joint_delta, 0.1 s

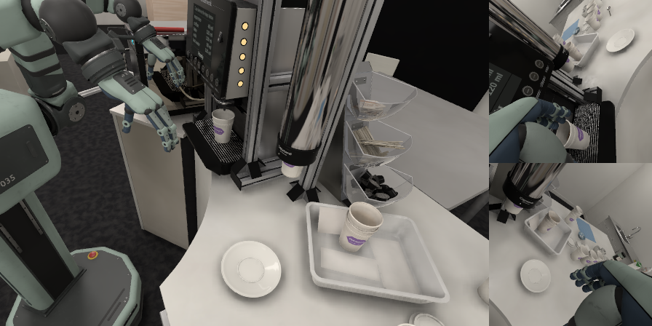R joints 156 -13 49 55 66 -50 -21, 516 24 345, 0 0 -100, 100 0 0, 81, tips 13 -10 103, 18 89 104, 3 89 105, -11 90 102. L joints 170 -19 -78 114 -75 -38 -6, 340 357 297, 0 0 -100, -100 0 0, 81, tips 13 10 103, 18 -89 104, 3 -89 105, -11 -90 102. Torso joints 680. Camera 784 -320 622, -18 76 -63, 95 30 9

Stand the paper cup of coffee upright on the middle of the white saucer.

R499496496495499495498500 L500501501498500499501500
